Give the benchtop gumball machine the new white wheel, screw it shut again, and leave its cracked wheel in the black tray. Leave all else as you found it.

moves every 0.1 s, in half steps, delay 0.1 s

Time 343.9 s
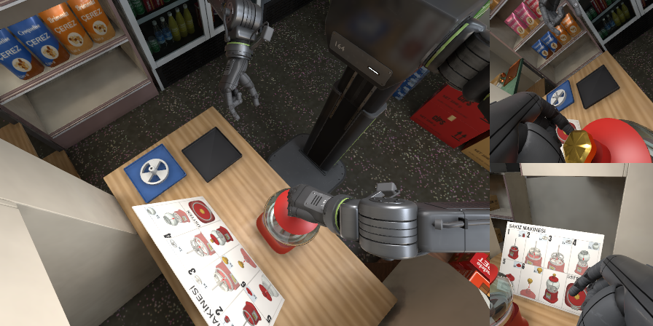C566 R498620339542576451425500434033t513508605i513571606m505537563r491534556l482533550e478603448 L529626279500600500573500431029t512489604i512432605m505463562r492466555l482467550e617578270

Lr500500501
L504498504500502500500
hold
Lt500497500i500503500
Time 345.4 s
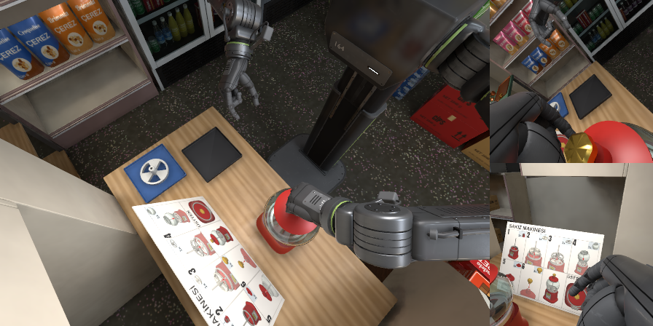C566 R498619339542576451425500434033t513508605i513571606m505537563r491534556l482533550e478603448 L528626280500600500570500429018t512482605i513440605m505463560r492466554l482467548e617579270

L504498502500470500500i502515496r500500498e514490501
L504498502498432498500i502516496m500500497r500500498l501500498
L504498500498396498500t503485497r500500498l501499498
L504498502500376500500t503484496i502517495m500500498r500500498e543450514
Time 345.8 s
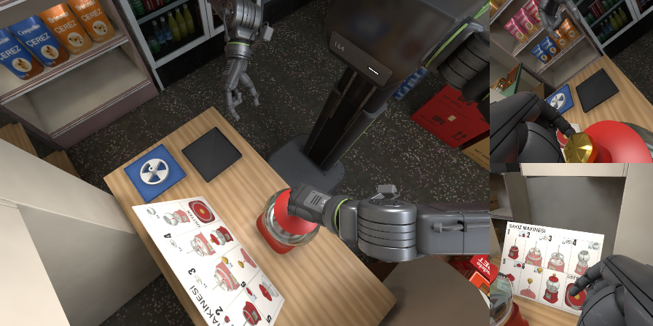C566 R498619339542576451425500434033t513508605i513571606m505537563r491534556l482533550e478603448 L529626279501600499586499448017t511482604i513440605m505463556r492466551l483467546e622576270

L504498502500368502500t503482496i502519495m500500498r500500498l500500498e525454513
L504498504500366504500m500500498r500500498l500500498
L502496504498362504500t504483496r500499498
L502496502498360504500m500499498l500499499
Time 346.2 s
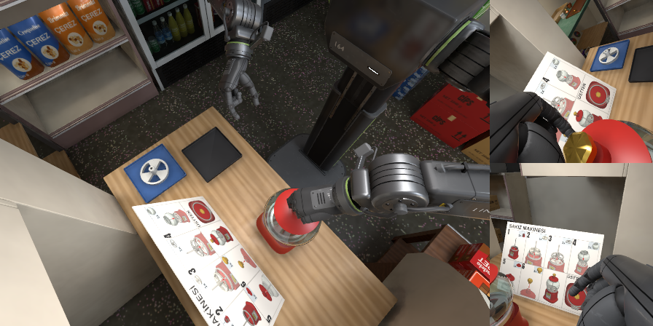C566 R498619339542576451425500434033t513508605i513571606m505537563r491534556l482533550e478603448 L529626279502600501597498523017t511481604i513440605m505463554r492467549l482466544e624568272

L500496502498360502500e409454515
L500496504496360502500e384422536
L500496504496360500500r499499499l500499499e363394565
L500496504496358498500e355384594
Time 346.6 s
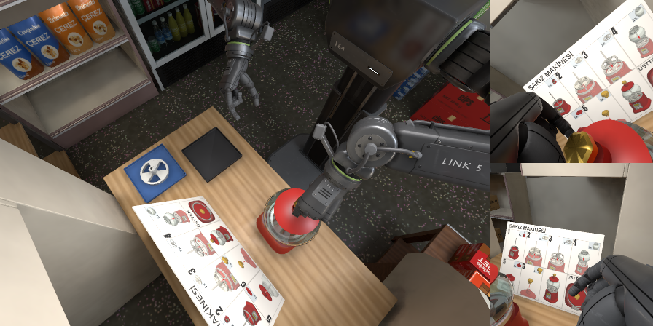C566 R498619339542576451425500434033t513508605i513571606m505537563r491534556l482533550e478603448 L529626279500600502549498587017t511481604i513440605m505462552r492466548l482466543e607557277

L500496502496362496500e358398610
L500494502496400498500e397434590
L500494502496444500500
hold
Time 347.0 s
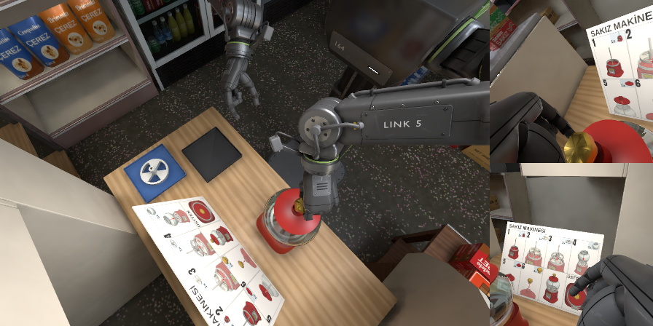C566 R498620339542576451425500434033t513508605i513571606m505537563r491534556l482533550e478603448 L529625280500600501480499598017t511481604i513440606m505462552r491465547l482465543e589544291

hold
Lt506483495r500499500
hold
L500498500500506498500t503490498i501510498
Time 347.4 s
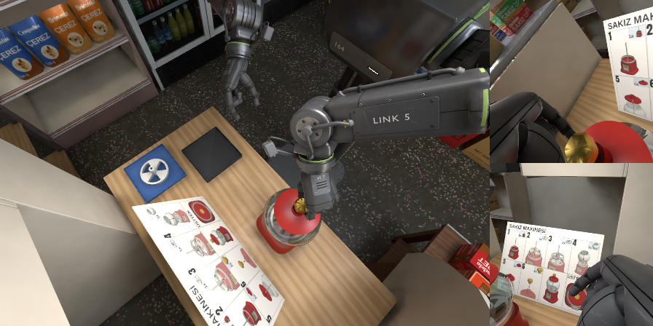C566 R498619339542576451425500434033t513508605i513571606m505537563r491534556l482533550e478603448 L529625280500600500475500597018t512482604i513441606m505462552r491464547l482465543e589543292

L500498500500518500500t499499500i500501500r500501500
L500500500500544500500t499501500i500499500r500501500
L500500500500582500500t499501500i500499500e559498473
L500500500500614500500t500502500i501498500e595528443
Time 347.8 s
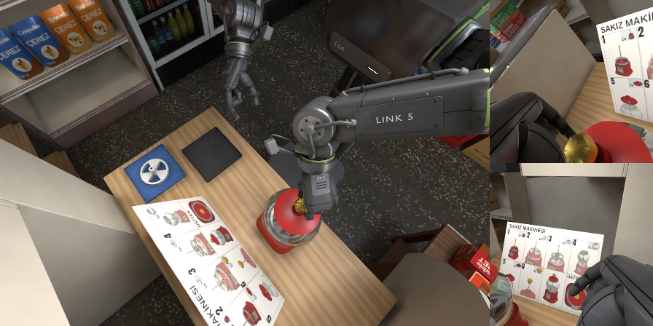C566 R498619339542576451425500434033t513508605i513571606m505537563r491534556l482533550e478603448 L529625280500600500491500600021t511484604i512439606m505462552r492465547l482465542e593543290

L502500502500634500500t500502500i501498500e626574413
L504500502500640502500t501506500i501493500m500501503r500500502l500500502e639620403
L506500500500640502500t501505500m500500505r500501505l500501503e634638417
L506498496500638504500t501503500m500500506r500501504l501502505
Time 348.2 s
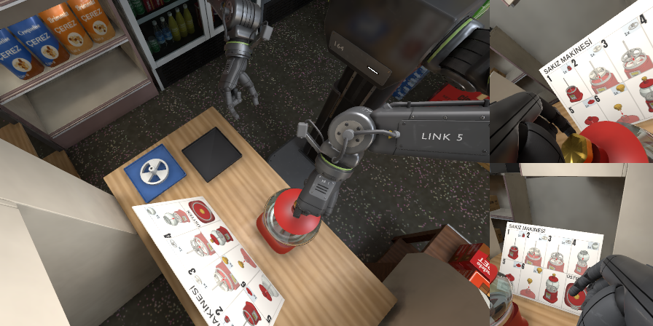C566 R498619339542576451425500434033t513508605i513571606m505537563r491534556l482533550e478603448 L528626280502600501563498577026t511487604i513435606m505463554r492465548l482465543e614558276

L504498496500636504500m500500505l500501503
L502496498500634504500i500500499m500500504r500500502l501502503e549564483
L498496500500632504500m500501504l500501502e517568483
L498496498502634504500i499500500r500500502l500501502
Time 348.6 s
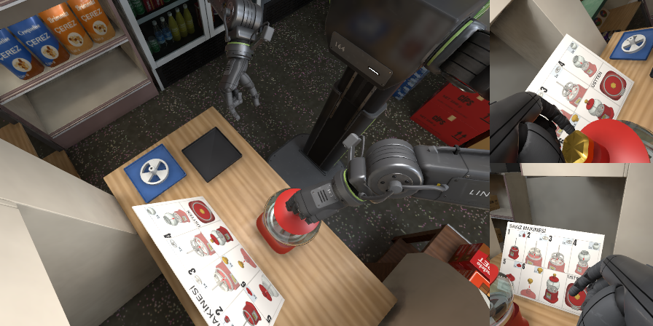C566 R498619339542576451425500434033t513508605i513571606m505537563r491534556l482533550e478603448 L529626280502600500598498517029t512489604i513432606m505463560r492466552l482467547e624568272

L500498500504636504500i499500500r500500502
L500498502504626504500l500500501
L498498506504586504500r500500502
hold
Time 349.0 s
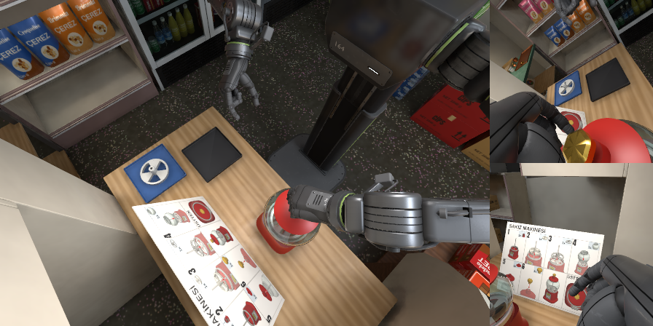C566 R498619339542576451425500434033t513508605i513571606m505537563r491534556l482533550e478603448 L529626279501600499578499437028t512489604i512432605m505464562r492466554l482468549e618579269

L502498506502514502500
hold
L504498502
Lt500499500i500501500
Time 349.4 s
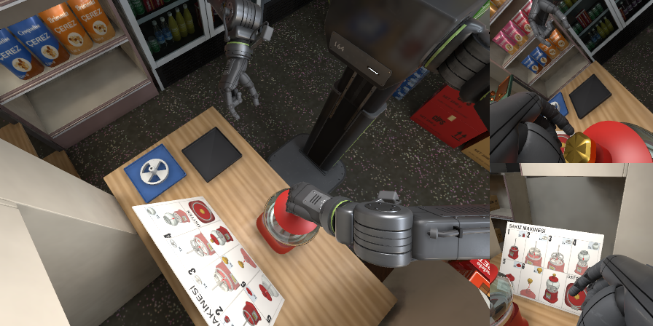C566 R498619339542576451425500434033t513508605i513571606m505537563r491534556l482533550e478603448 L529625280500600500570500428028t512489604i512432605m505464562r492466555l482468550e617580269

Lt500495500i500505500
hold
Lt500495500i500505500
Lt500496500i500505500
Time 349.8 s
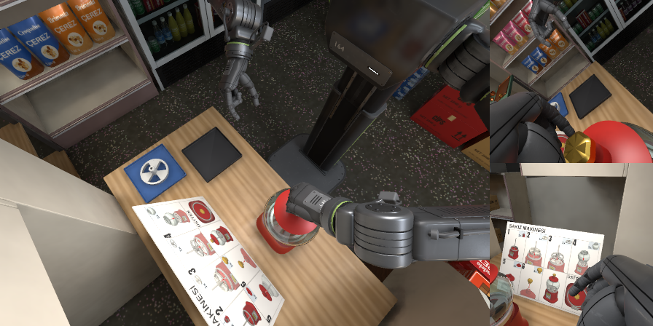C566 R498619339542576451425500434033t513508605i513571606m505537563r491534556l482533550e478603448 L529626280500600500570500428023t512485604i512437605m505464562r492466555l482468550e617580269

Lt500496500i500505500
Lt500499500i500505500
Lt501495499i501505499
Lt502488498i502511498m500500498r500500498l501499499
Lt502482495i503517495m500500497l501500498
Lr500500497
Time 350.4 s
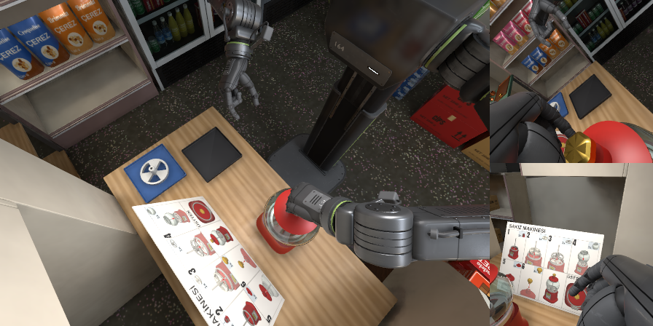C566 R498619339542576451425500434033t513508605i513571606m505537563r491534556l482533550e478603448 L529626280500600500570500428018t513482604i513440605m505464561r492466555l482467549e617580269

L502498502500490500500t501482495i502518495m500500497l500500498
L502498502500478500500m500500497r500500498l500500498e510490501
L502498502500444500500t501482496r500500498
L504498500498406498500m500500497r500500498l501499498
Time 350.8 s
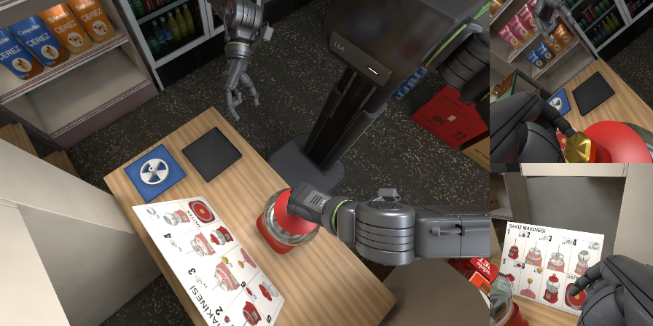C566 R498619339542576451425500434033t513508605i513571606m505537563r491534556l482533550e478603448 L529626279500600500579500439017t512482604i513440605m505464557r492466552l482467546e619579270

L502498500500380500500
L502496502500370502500t503483496m500500497r500500498l500499498e531452512
L502496502500368504500
L502496502500364502500
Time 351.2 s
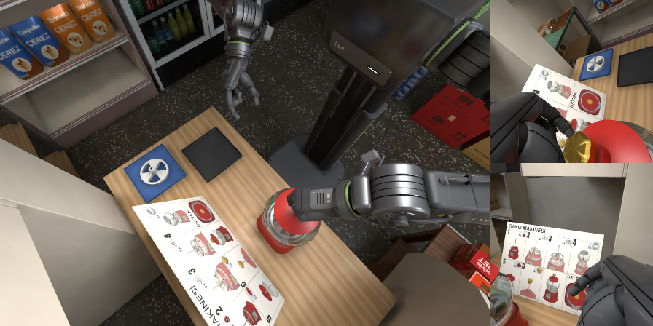C566 R498619339542576451425500434033t513508605i513571606m505537563r491534556l482533550e478603448 L529626279502600500600498508017t512481604i513440605m505463554r492466550l482466544e625572271

L502496502498362502500m500499499r500499498l500499499
L502496502496360502500e417454512
L502496504496360502500e391432528
L500496504496360500500e371404553
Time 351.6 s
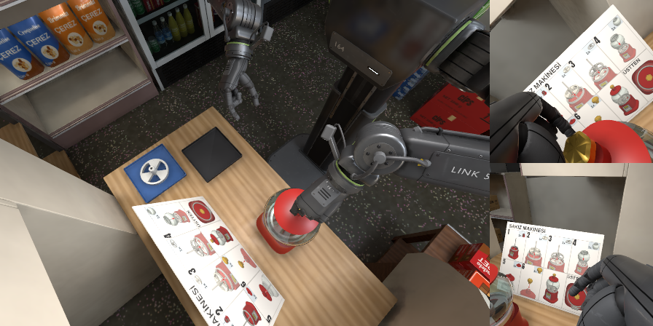C566 R498619339542576451425500434033t513508605i513571606m505537563r491534556l482533550e478603448 L529625280500600502562498578017t512481604i513440605m505463553r492465548l482465543e614563273

L502496502496360498500e358388582
L502496502496358496500r499499499l500500499e355390606
L502494502496386498500e385420596
L502494502496432498500
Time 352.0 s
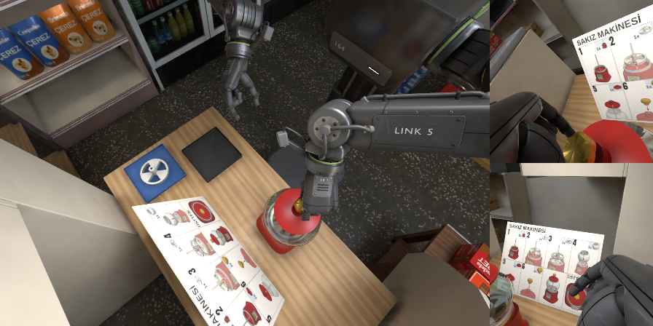C566 R498619339542576451425500434033t513508605i513571606m505537563r491534556l482533550e478603448 L529625280500600501495498600017t512481604i513440605m505463553r492465547l482465543e597549284

hold
hold
Lt505482495r500499500
L502496502500498500500
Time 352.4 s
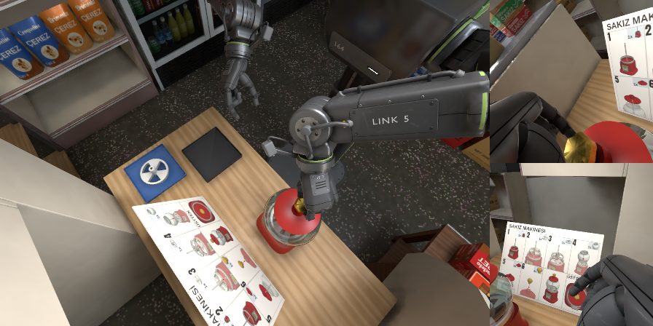C566 R498619339542576451425500434033t513508605i513571606m505537563r491534556l482533550e478603448 L529625280500600500476500597018t512482604i513441605m505463553r491464547l482465542e589544291

hold
hold
L502498500500514500500t502487497i501512497e500490508
L502500500500530500500t500496499i500504499
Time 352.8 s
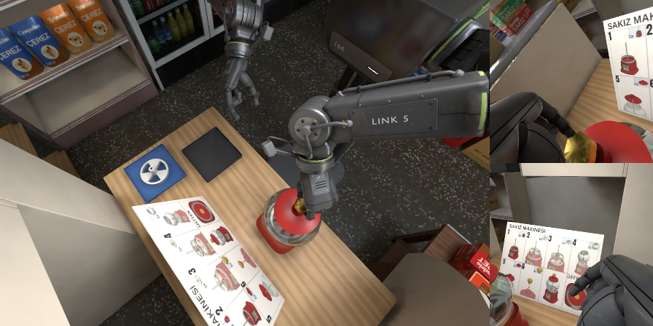C566 R498619339542576451425500434033t513508605i513571606m505537563r491534556l482533550e478603448 L529625280500600500477500597018t512482604i513441605m505463553r491464547l482465542e589544292

L502500500500562500500t500501500i500499500
L502500500500590500500t500501500i501499500e570512462
L502500500500610500500t500502500i501499500e600550429
L502500502500618500500t500502500i501498500e619592408
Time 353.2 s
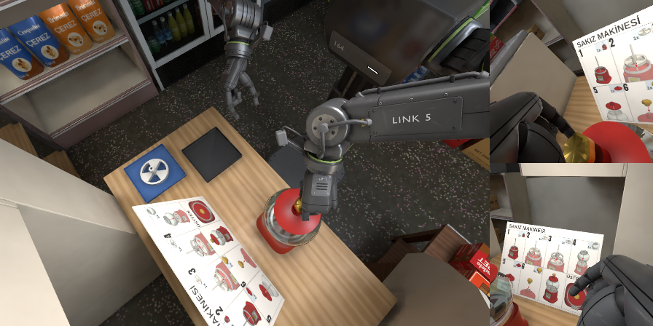C566 R498619339542576451425500434033t513508605i513571606m505537563r491534556l482533550e478603448 L529625280501600500523500597021t513484604i513438605m505463553r491464547l482465542e599545286

L504500500500620502500t500506500i500494500m500500502r500500501l500500501e625624407
L504498498500612502500t500505500i500494500m500500505r500502503l500502504e613614432
L506498496500578504500i500496500r500502506l500501503
Lm500500505r500501503l501501505
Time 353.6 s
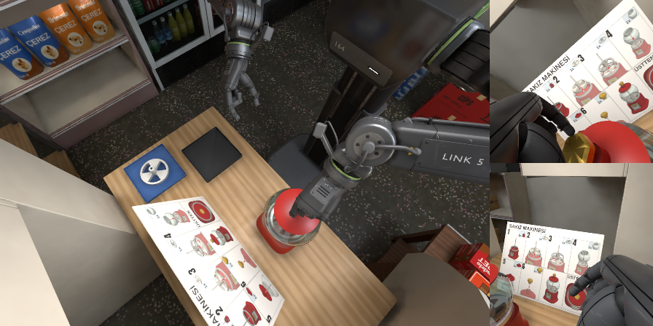C566 R498619339542576451425500434033t513508605i513571606m505537563r491534556l482533550e478603448 L529625279501600500577499564029t512489604i513432605m505463557r491466550l481467545e618562274

L502498502500514502500m500500504r500500502
Lm500501504r500500502l501501503
Ll500501502
Ll500500502
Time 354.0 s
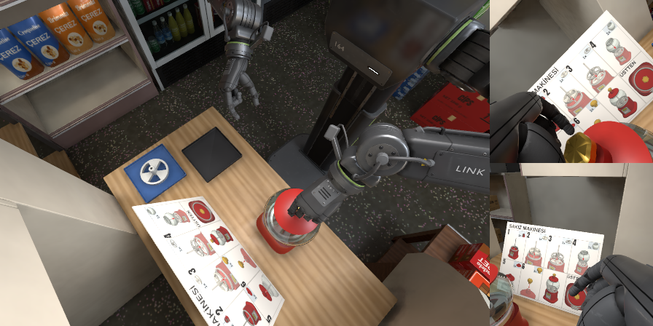C566 R498619339542576451425500434033t513508605i513571606m505537563r491534556l482533550e478603448 L529625279500600500581500559029t513489604i513432605m505464562r491466553l482467549e620564273

Lt500495500i500505500r500500502
hold
Lt500495500
Lt500496500i500505500
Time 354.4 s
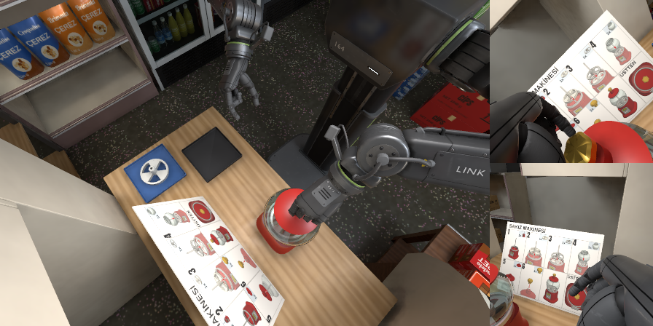C566 R498619339542576451425500434033t513508605i513571606m505537563r491534556l482533550e478603448 L529625279500600500581500559022t513485604i513436605m505464562r491466555l482467550e620564273

Lt500496500i500505500
Lt500496500
Lt500499500i500501500
Lt501493499i501507499m500500499r500500499l500500499
Lt501486497i501514497m500500497r500500498l500500498
Lt501482496i502518495l501500498
L502500502500494500500m500500497r500500498l501500498
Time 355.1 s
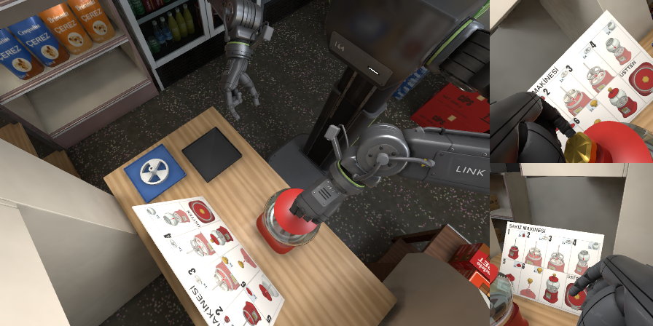C566 R498619339542576451425500434033t513508605i513571606m505537563r491534556l482533550e478603448 L529625279500600500581500559018t513482604i513441605m506464560r491466554l482467549e620564273

L502498502500482500500t501481495i502518494m500500497r500500498l501499498
L502498502500456500500i502518495r500500498
L502498502500424500500m500500497r500500498l500500498e437474513
L502498502500398500500r500500498l500500498e409450529
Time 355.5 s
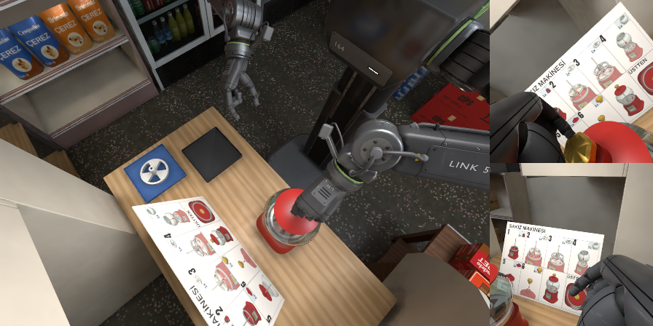C566 R498619339542576451425500434033t513508605i513571606m505537563r491534556l482533550e478603448 L529625279500600501565499576017t512482604i512441605m506464557r492466551l482466547e615562274

L502498504498386498500e387418556
L502496504498382498500m500500498r500500498l500500498e376398585
L502496502498380498500e371398607
L502494502496400500500e395424600
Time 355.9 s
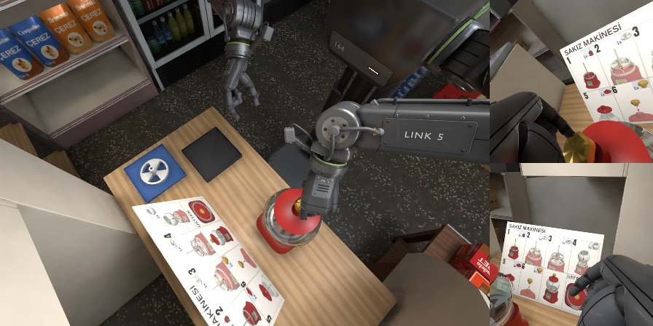C566 R498619339542576451425500434033t513508605i513571606m505537563r491534556l482533550e478603448 L529625280500600501503499600017t512482604i512441605m506464554r492466549l482466544e596547286

L502494500496438500500m500499499r500499498l500499499
L504494500498472500500
hold
hold
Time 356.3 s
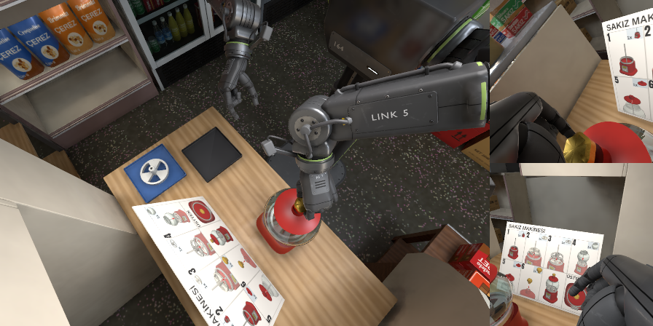C566 R498619339542576451425500434033t513508605i513571606m505537563r491534556l482533550e478603448 L529625280500600500475500597017t512481604i512440605m506463553r492465547l482465543e588542294

hold
Rt500499500i500501500 L502476502e504488508
L506456500500502500500e515474515
L531456488500512500500e546468506
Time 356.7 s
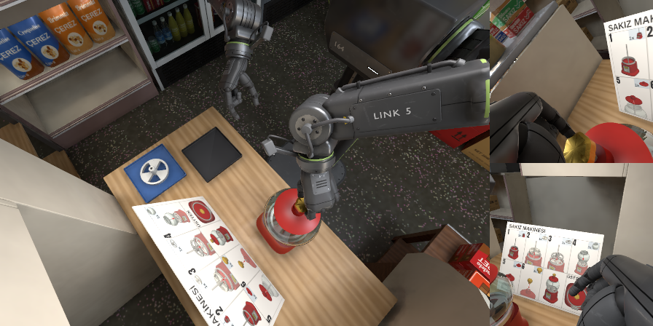C566 R498619339542576451425500434034t513507605i513571606m505537563r491534556l482533550e478603448 L529622280500600500475500597017t512481604i512440605m506463553r492465547l482465543e589540295

L563472479500524500500e577476488
L587506469500534500500e600500463
L594536467500542500500e611534438
L589560469500544500500e614568422
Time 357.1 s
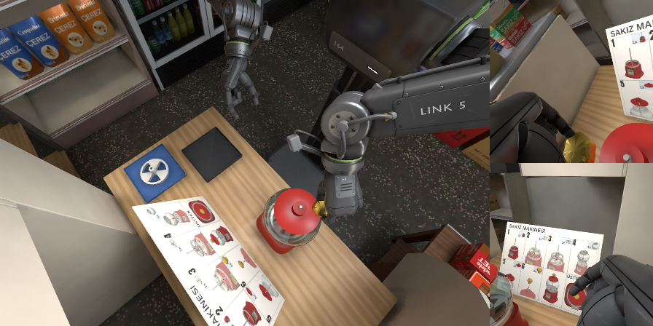C566 R498619339542576451425500434035t513507605i513572606m505537563r491534556l482533550e478603448 L541621275500600500493500600017t512481604i512440605m506463553r492465547l482465543e605538290

L579572474500544500500e614594418
L567582478500544500500e606612426
R502498498 L559588483500544500500e601620439
R509498483500498500500 L551596485500544500500e588620455
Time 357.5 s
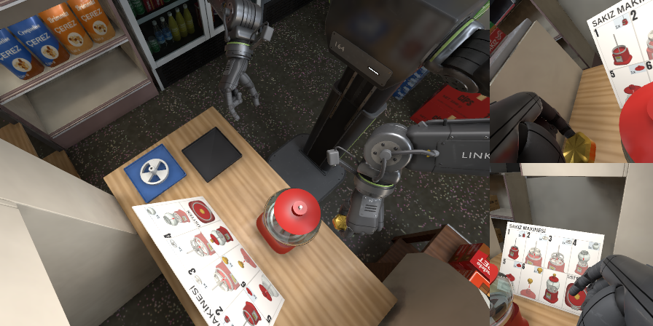C566 R498619339542576451425500434035t513507605i513572606m505537563r491534556l482533550e478603448 L552633271500600500517500599017t512481604i512440605m506463553r492465547l482465543e620551279

R518496461 L542604490500544500500e576616468
R528494432500496500500 L532614492500544500500e565616477
R535492408500494500500 L524618495500544500500e553610485
R542492394500494500500 L520622493500544502500e544602494
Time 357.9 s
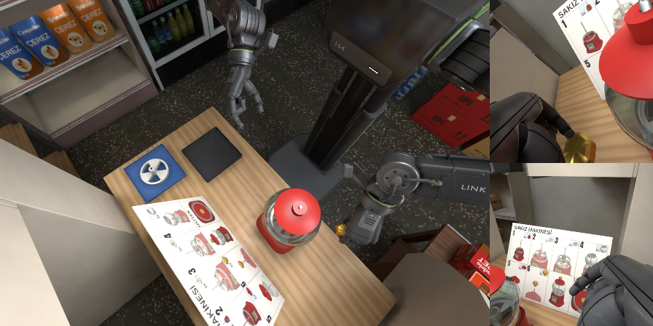C566 R502619329544576453426500432035t513507605i513572606m505537563r491534556l482533550e476604435 L559653269501600500545500589017t512481604i512440605m506463553r492465547l482465543e636576272

R546492387498494500500 L518624495500544502500e534590498
R548490387498494500500 L518624497500544502500
R548490387496494500500 L518622499500542502500
R548494387498494500500 L514614499500536502500
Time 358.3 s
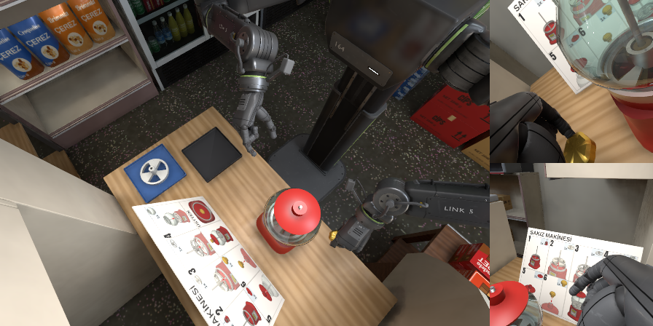C566 R510617309546576454429500429035t513507605i513572606m505537563r491534556l482533550e477606413 L562675267500600500567500575017t512481604i512440605m506463553r492465547l482465543e639589272

R548502391498494500500 L510606501500530500500e502570504
R545514408 L506586502e500572506
R544526428 L504568502500510500500e500560506
R536530452496500500500 L500550504500504502500
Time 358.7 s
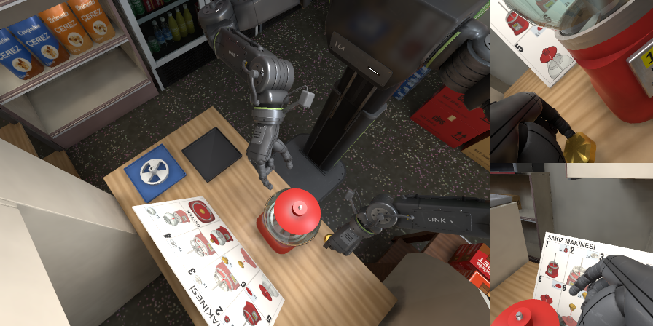C566 R518620291547576456431501427035t513507605i513572606m505537563r491534556l482533550e483606395 L563691267501600500576499565017t512481604i512440605m506463553r492465547l482465543e639600272

R526528471 L498538506
R515518485 L498522504
hold
R502502502500500500500 L500502504
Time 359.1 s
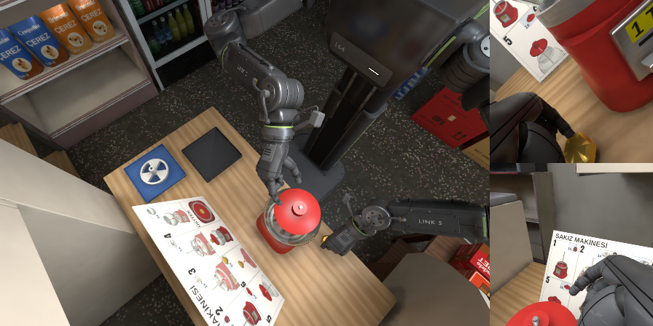C566 R521623287547575455431500427035t513507605i513572606m505537563r491534556l482533550e485609391 L563697267500600500577500564017t512481604i512441605m506463553r492465547l482465543e638603272

R502500504 L500500504
hold
hold
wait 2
R498498504 L498498502
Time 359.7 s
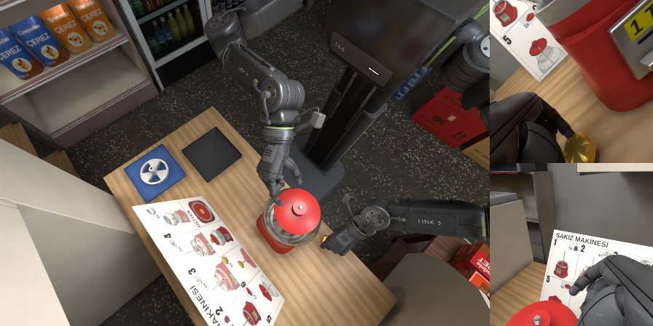C566 R521624287547576455431500427035t513507605i513572606m505537563r491534556l482533550e485609391 L563697267500600500576500564017t512481604i512441605m506463553r492465547l482465543e638603272

hold
L498498502
Lt501482495i504519494r500499499l500499499
hold
hold
